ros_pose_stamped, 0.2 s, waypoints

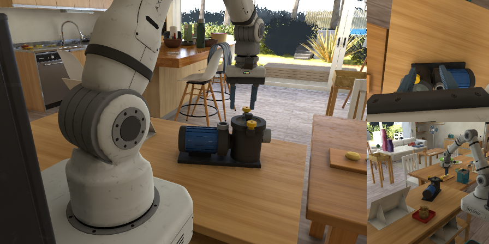R 553 -94 278, 0 0 -100, -41 91 0, 51. Base. Camera -240 -296 528, 83 43 -36, 46 -89 1
pose: {position: {x: 0.5526, y: -0.0938, z: 0.2775}, orientation: {x: -0.208, y: 0.978, z: 0.001, w: 0.001}}
gripper: {position: 0.0505}
base: {forward: 0.0000, left: 0.0000, turn_left: 0.000}

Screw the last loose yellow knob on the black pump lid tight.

finished: true
